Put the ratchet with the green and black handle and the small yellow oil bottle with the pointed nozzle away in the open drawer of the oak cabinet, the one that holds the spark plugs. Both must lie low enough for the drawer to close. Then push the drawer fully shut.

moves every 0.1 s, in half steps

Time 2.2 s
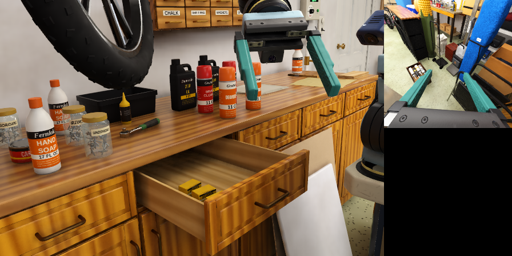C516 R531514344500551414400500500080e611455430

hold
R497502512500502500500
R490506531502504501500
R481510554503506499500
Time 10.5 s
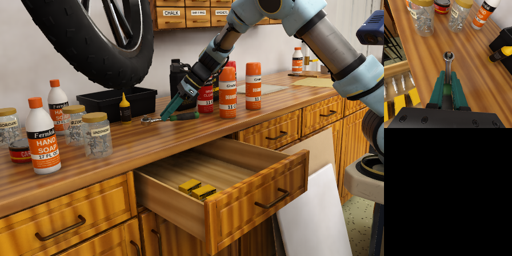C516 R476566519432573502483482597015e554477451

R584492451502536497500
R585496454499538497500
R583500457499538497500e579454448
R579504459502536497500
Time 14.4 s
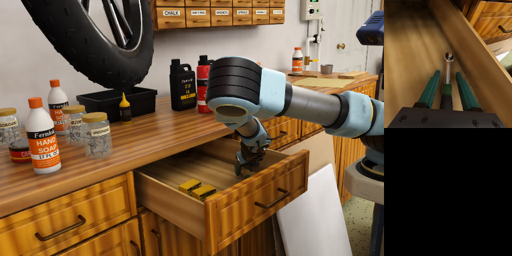C516 R543620524495573568596484524040e522523411

R498496499
R498480496500498500500
R495462492
R488438488502496501500
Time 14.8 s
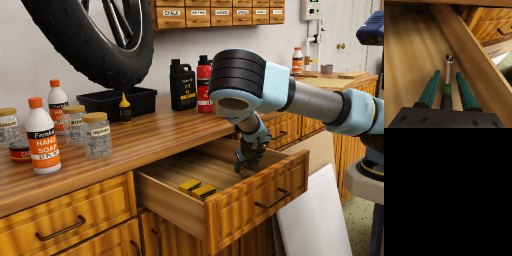C516 R542616523494573568596484525040e524518410

R479418485501494503500
R470406484498492503500
R462402486498490503504
R454404491501490503500
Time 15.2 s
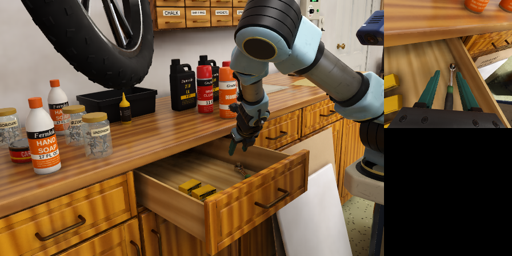C516 R535596520488573567594487531042e540493408

R449408495500488504507
R440412503501486506500
R433418510501486506505
R424430517500486507500
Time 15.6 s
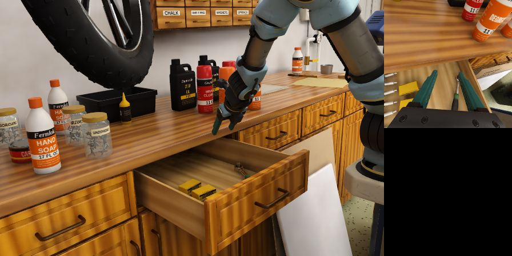C516 R522577520479572566591490540054e562471416

R419436525502486508504
R412448533503486507500
R408458539503486507505
R407470544502486508500
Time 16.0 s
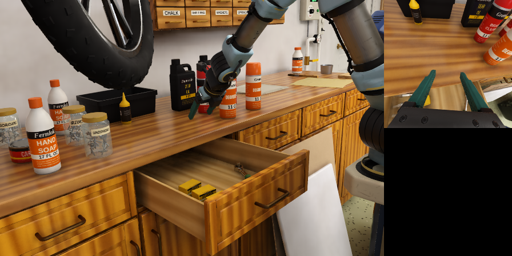C516 R505566526470570565587493548062e569466432

R407478548502488508504
R406484550503488507500
R406490550503488507504
R406496553503490507500
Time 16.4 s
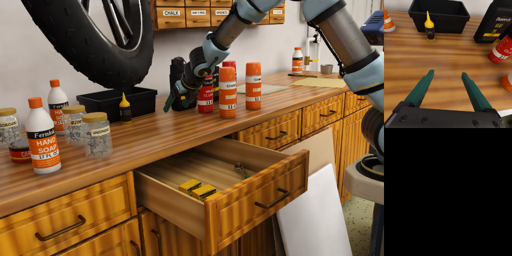C516 R482561537460567563582496557071e563470446

R408498554503490507505
R408498554504490505500
R408500554504490505504
R409502552503488507500
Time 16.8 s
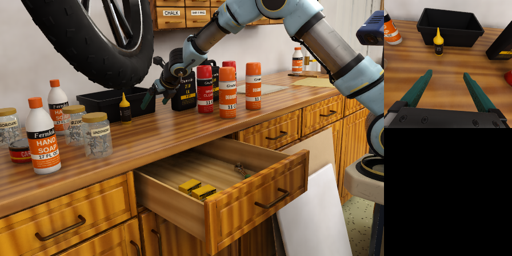C516 R461560549454564561579498562080e555480462

R416502549503490507500
R429504543503492507500
R441506534502492504500
R459508524
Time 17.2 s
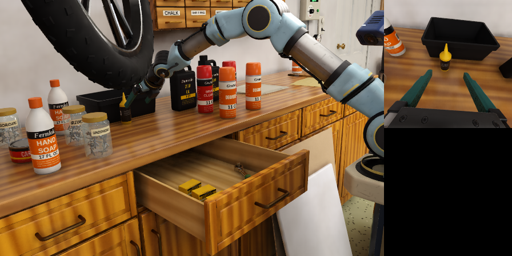C516 R445560559448561559575499567080e550492475

R474508515501496503500
R487504506
hold
R501498498
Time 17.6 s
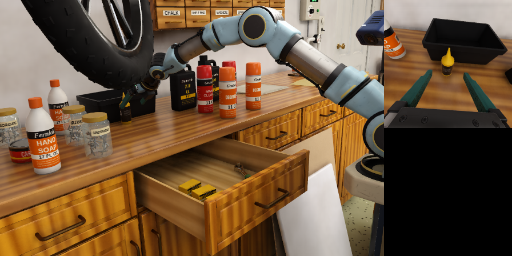C516 R441561561446560559574500568080e549496478

hold
hold
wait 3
R502498497
hold
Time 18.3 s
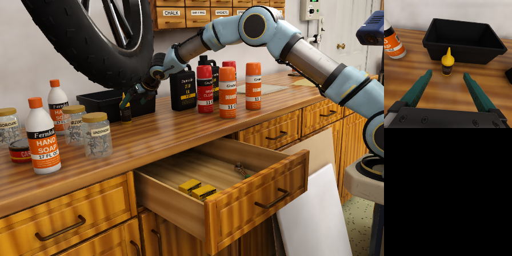C516 R441561561446560559573500568080e549496478

hold
R502498501
R497504505
R488512512
R480522521500500500495e477538511
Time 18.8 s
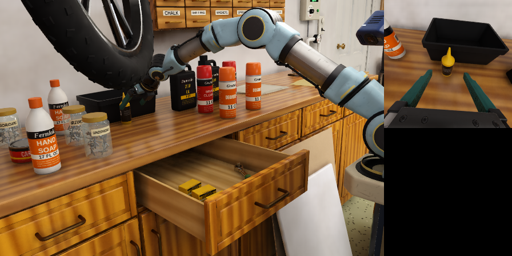C516 R440563562446560559573500568080e548498479

R471530529e471554520
R468532529502500501494e474560526
R475528529
R480520521502500501497
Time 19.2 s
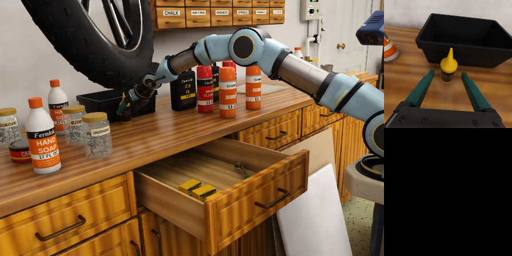C516 R434570569446560559574499568069e542511484

R487512513
R493506507
hold
hold
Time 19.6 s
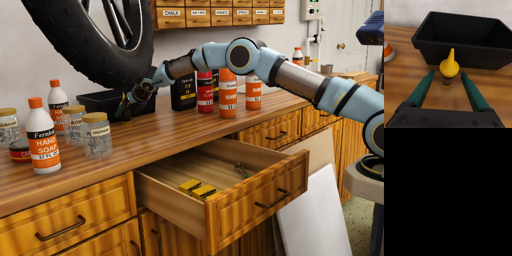C516 R432572571446560559574499568066e541516486

R501496498500500500460
R501496498500500500460
R502498501499500502460
R502498501499500502460
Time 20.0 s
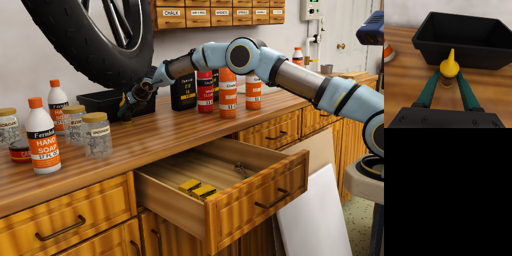C516 R432572571446560559574500568039e541515486

R503498499500500500461
R501498498
hold
hold
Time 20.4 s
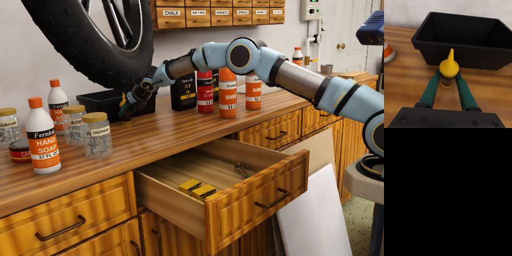C516 R432572571446560559574500568037e541515486

R506482494502496497500
R514468490505490491500
R530458478509484485500
R544460466511480479500
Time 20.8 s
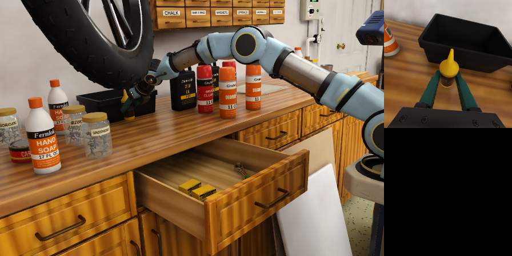C516 R435567569446561558569492572037e544509486

R552462457512478477500
R560470457513478475500
R562476456514478473500
R563480452514476473500
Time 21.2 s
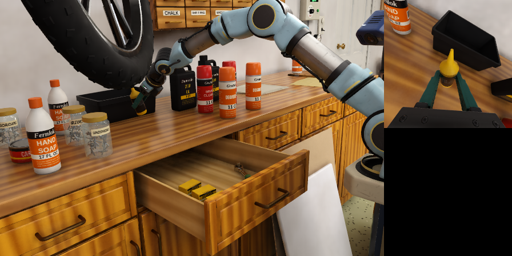C516 R449560558448565555549470582037e555492481

R565482451513476475500
R567484452513478475500
R565490451513478475500
R565492451512476472500e543454468
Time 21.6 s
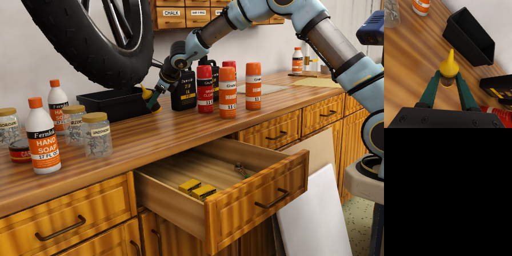C516 R464558547451569554527453584037e566479474

R564494453512476472500e543458468
R564496453511478474500
R566500454511478474500
R566502454514476473500
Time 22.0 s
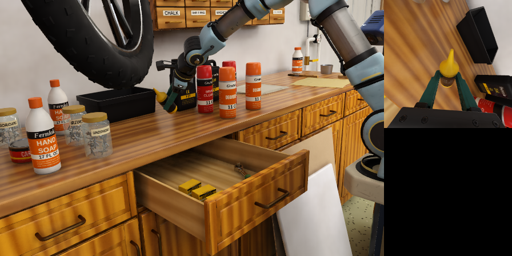C516 R478557537456573553501442581037e576470467

R563504454514476473500
R562506456511476474500
R560510460511478474500
R559512461511478474500
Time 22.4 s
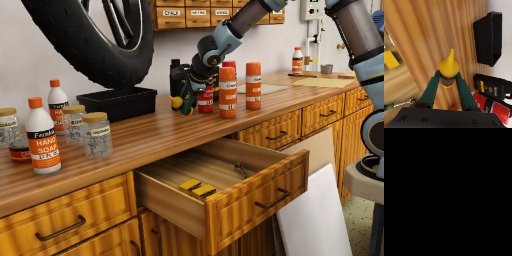C516 R492559527461575553475436573037e584464460

R559514461510476473500
R559516466510476473500
R555520468511478474500
R551522470511478474500
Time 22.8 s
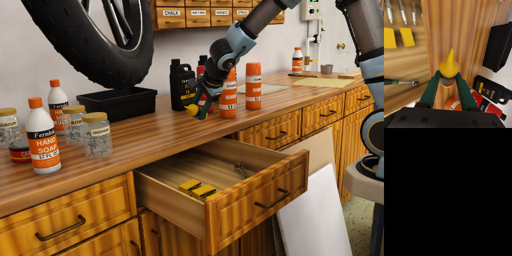C516 R504564520467578553450438560037e590461455

R548524471510476473500
R546526474510476473500
R544532478510476473500
R540536480510476473500
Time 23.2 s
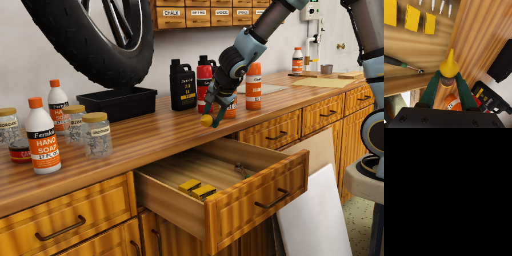C516 R514570515473580554428446544037e592460452

R537538483510476473500
R532544487510476473500
R527550491509476475500
R523554493507476474500
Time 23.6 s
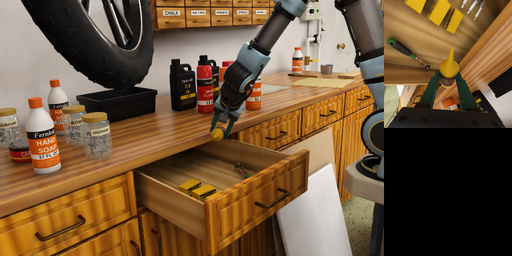C516 R520579512479581555414458528037e589461454

R517558496507476474500
R510564499507476474500
R505572503508476472500
R501576506510476473500
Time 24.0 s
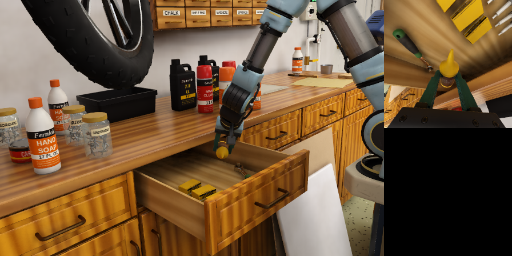C516 R522594512485581556403477509037e578467461

R495580509509476475500
R491582511506478475500
R491576511505482480500e440558543
R491564506504486486500
